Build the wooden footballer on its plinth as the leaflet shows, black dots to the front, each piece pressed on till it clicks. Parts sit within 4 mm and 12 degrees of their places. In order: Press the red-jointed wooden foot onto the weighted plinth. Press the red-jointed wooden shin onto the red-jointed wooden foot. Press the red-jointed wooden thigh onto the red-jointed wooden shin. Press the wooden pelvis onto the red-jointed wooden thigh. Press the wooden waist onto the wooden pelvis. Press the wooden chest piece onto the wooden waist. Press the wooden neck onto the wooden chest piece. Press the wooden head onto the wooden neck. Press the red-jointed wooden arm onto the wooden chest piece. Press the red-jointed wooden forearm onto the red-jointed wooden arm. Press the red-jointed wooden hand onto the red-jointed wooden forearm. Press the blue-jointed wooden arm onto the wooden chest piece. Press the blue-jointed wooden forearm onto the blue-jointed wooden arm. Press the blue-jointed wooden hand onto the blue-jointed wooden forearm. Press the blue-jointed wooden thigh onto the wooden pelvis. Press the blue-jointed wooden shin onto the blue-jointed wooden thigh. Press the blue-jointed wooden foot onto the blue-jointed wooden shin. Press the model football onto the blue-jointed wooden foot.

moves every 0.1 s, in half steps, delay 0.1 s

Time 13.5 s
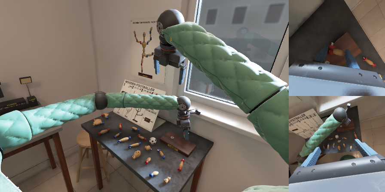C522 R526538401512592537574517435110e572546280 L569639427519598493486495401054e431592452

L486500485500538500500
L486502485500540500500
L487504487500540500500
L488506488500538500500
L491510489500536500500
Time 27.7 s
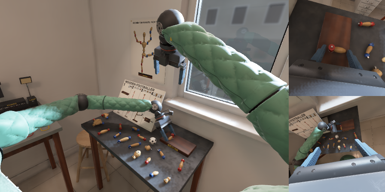C522 R527538401511593536574516434110e572546280 L546647432542577452429496430067e394603468

R520538490489496504460 L482466513
R526560489484494505460 L474452518504500502500e490474506
R528580488481492507460 L465438523506500506500e486460508
R528592488477492509460 L454422525508500509500e480450510
R530600487476492510460e510552501 L443416525512500512500
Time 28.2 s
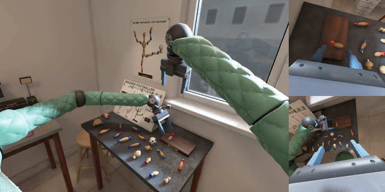C522 R533552399505597525576513436074e574553278 L541637436541579454429496430067e390596470

R527600486476492510478e507526491 L432416527513500513500
R528604485476492510500e504520495 L421414528513500513500
R528602485476490510500e505538504 L414422528513500513500
R528604488476490510500e504546514 L411428527513500513500
R527606491476492510500e500522516 L411434527513500513500
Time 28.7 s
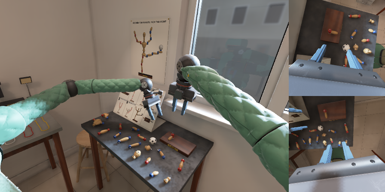C522 R541581396494600503580506440034e576562275 L522615444532588464430497429067e376579473

R523608491476492510500e500522519 L410436528513500513500
R520604486476492510500e499538526 L407438528513502513500
R517606485476490510500e498536532 L404444527511502514500
R516604488476490510500e495520538 L405446529511500514500
R516600488477492509500e494528541 L405448532513500513500
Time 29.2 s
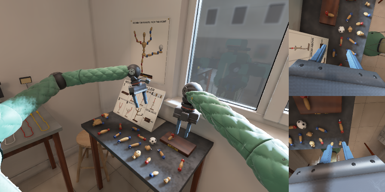C522 R548611394485596478585502447034e576569278 L498600452521594475430497429067e359568474

R516596488477492509500e492524545 L399452530513500513500
R514588489479492508500e490516546 L395456531513500513500
R510566489484494505500e491514536 L394462533513500513500
R505552490490496503500 L394466538513500513500
R503530493494498501500 L401474541511500514500
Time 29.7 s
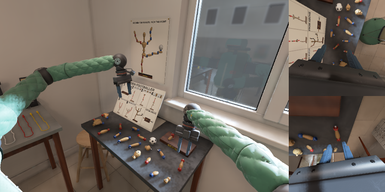C522 R551636392479588458588499453034e575573286 L470588462511599487431498428067e339561472

R501518495 L403478544511500514500e444496489
R500506496 L416490543510500513500e454500490
L429496540510500508500e464504491
L448506534507500508500
L466506525506500506500
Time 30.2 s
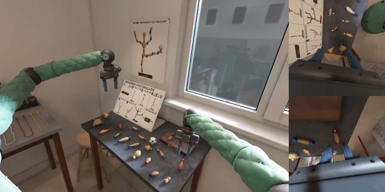C522 R552641391479587456589498454034e575575287 L446585475501600497431498428067e322561468

L481504516
L490502506502500503500
L496498500
L499496498
hold
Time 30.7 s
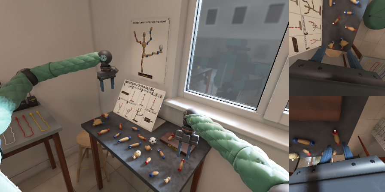C522 R552641391479587456589498454034e575575287 L441587479497600499431497428067e319563468

hold
hold
hold
R502498496
R504498495 L501496495
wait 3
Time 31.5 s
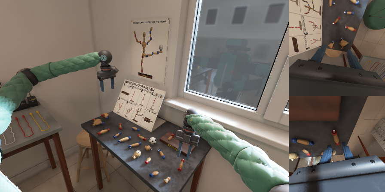C522 R552641391479587456589498454034e575575287 L441587479497600499431497428067e319562468

R497512490
R495528484
R494540478498500501500
R491540477499502503500
R492530484
